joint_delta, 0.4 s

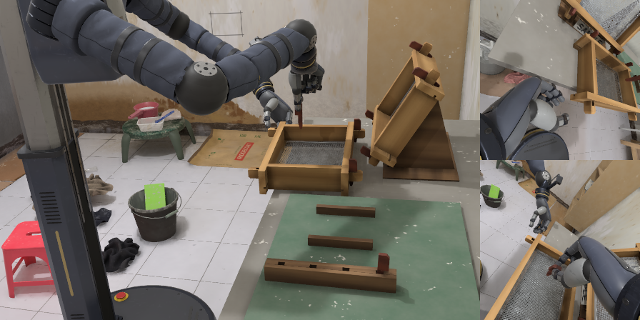R joints 62 25 -68 88 82 -62 -24, 533 7 975, -5 4 -100, 23 97 3, 0, tips 16 36 124, 16 55 125, 7 45 63, -10 43 56, -22 41 51. L joints 27 57 -60 86 -58 34 -161, 469 197 844, -24 -90 -37, -87 3 50, 24, tips 15 -27 124, 21 -67 125, 4 -66 125, -13 -67 122, -28 -69 109. Torso joints 773. Camera 472 -1287 1413, -7 91 -41, 100 4 -8

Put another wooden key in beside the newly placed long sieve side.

R506423461493456518557500t501507498i501493498r500500500l500500500 L500500500500500501500501t500500500i500500500m500500500r500500500l500500500
